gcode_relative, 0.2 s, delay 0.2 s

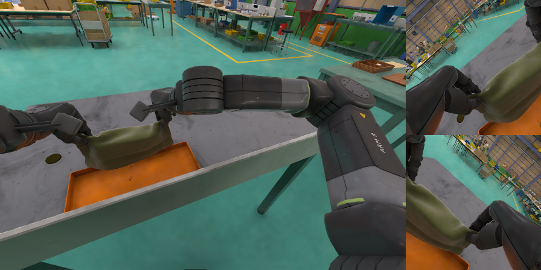R 516 -78 143, 27 11 -96, 93 22 29, 1, tips 14 35 125, 17 52 126, 4 52 126, -13 47 122, -27 49 109. L 514 116 143, 27 -9 -96, -94 18 -29, 1, tips 17 -37 125, 24 -53 127, 3 -52 125, -13 -47 122, -28 -49 110. Base. Camera 151 -34 428, 65 -32 -69, -39 -92 6

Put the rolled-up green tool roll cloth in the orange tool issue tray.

T1 G91 G1 X-5.6 Y-0.6 Z-11.4 A0.1 B0.4 C-0.3 S0.0
T2 G91 G1 X-6.3 Y-0.8 Z-12.3 A0.3 B1.0 C0.0 S0.0
